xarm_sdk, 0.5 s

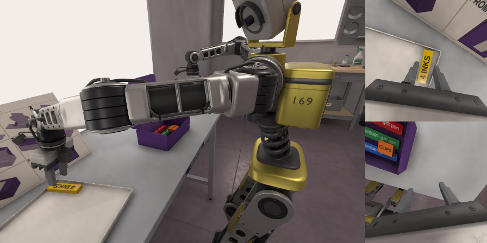R 406 -262 162, 0 0 -100, 59 -81 0, 64. L 582 416 58, 19 7 -98, 33 -94 0, 37. Base. Camera 10 643 438, 42 -82 -40, -90 -44 -3
right.set_servo_cartesian([406.5, -261.9, 161.6, -180.0, -0.1, 35.8])
right.set_gripper_position(496)
left.set_servo_cartesian([582.2, 415.9, 58.4, 179.9, -11.7, 19.3])
left.set_gripper_position(286)
base.move(0.0, 0.0, 0.0)

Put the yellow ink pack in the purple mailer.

left.set_servo_cartesian([572.9, 412.0, 21.3, 179.9, -11.7, 19.2])
